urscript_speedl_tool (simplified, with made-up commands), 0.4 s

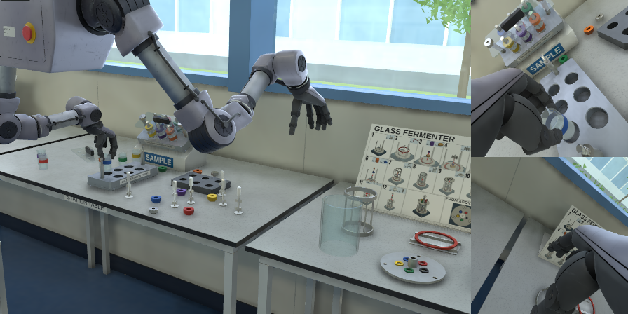R 212 322 1478, 0 100 0, 68 0 74, 96, tips 15 -12 123, 26 105 124, 5 106 125, -16 106 122, -40 102 103. L -463 522 1818, 0 100 1, -50 1 -86, 25, tips 15 -27 124, 22 -67 125, 5 -67 125, -12 -43 56, -28 -40 51. Base. Camera 1425, 1 27 96, 100 -3 0

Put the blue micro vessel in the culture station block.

right: speedl(in_tool([0.000, 0.000, 0.000, 0.00, 0.00, 0.00]), a=5)
right: rq_move(0)
right: set_thumb([0.000, 0.000, 0.000])
right: set_index([0.000, 0.000, 0.000])
right: set_middle([0.000, 0.000, 0.000])
right: set_ring([0.000, 0.000, 0.000])
right: set_little([0.000, 0.000, 0.000])
left: speedl(in_tool([-0.002, 0.006, 0.031, 0.01, 0.02, 0.00]), a=5)
left: rq_move(229)
left: set_thumb([0.002, -0.005, -0.004])
left: set_index([0.000, 0.001, -0.002])
left: set_middle([0.000, 0.003, -0.003])
left: set_ring([0.000, 0.000, 0.000])
left: set_little([0.000, 0.000, 0.000])
set_base([0.000, 0.000, 0.000])
